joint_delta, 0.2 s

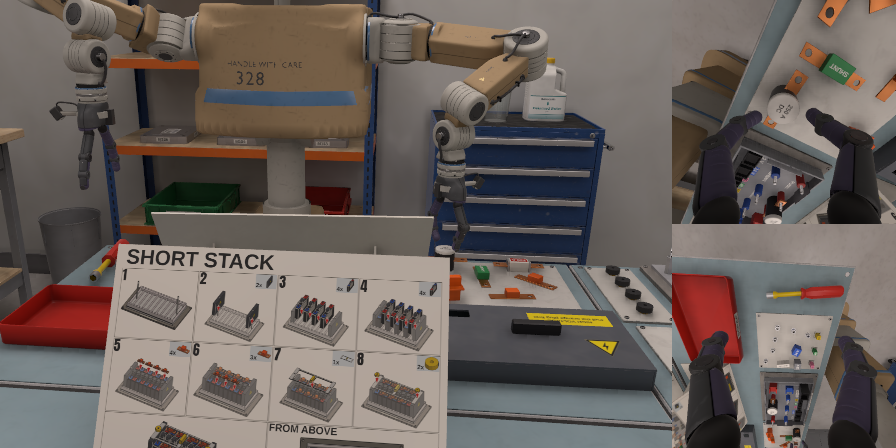R joints 124 46 -128 118 -69 15 -24, 345 -329 226, 0 0 -100, -100 0 0, 126, tips 0 -74 146, 0 74 147. L joints 86 72 -118 125 -64 -18 -8, 239 398 70, 0 0 -100, 84 55 0, 51, tips 0 34 146, 0 -34 146. Torso joints 628. Base. Camera 1538 267 537, -94 -8 -32, -9 100 1

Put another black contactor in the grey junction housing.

Rt500500500i500500500 L467483494474535484493501i500500500 B500500500
